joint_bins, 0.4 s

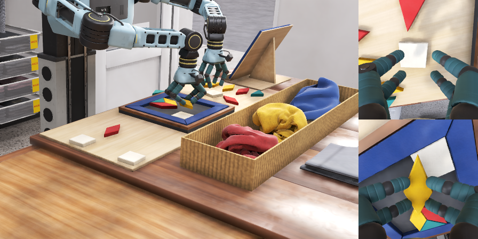R joints 74 15 -88 80 -105 85 1, 484 -18 55, 0 0 -100, -44 -90 1, 18, tips 19 -17 109, 19 17 109, -19 17 109, -19 -17 109. L joints 60 66 -75 117 -107 85 -54, 409 263 63, 0 1 -100, -24 -97 -1, 40, tips 19 28 131, 19 -28 131, -19 -28 131, -19 28 131. Torso joints 674. Base. Camera 1428 -1368 594, -55 77 -34, 80 60 5

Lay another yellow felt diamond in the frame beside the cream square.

126 123 126 124 127 126 123 8 128 128 128 128 128 128 128 128 128 128 128 128 125 129 127 125 127 124 123 91 128 128 128 128 128 128 128 128 128 128 128 128 128 128 128 128
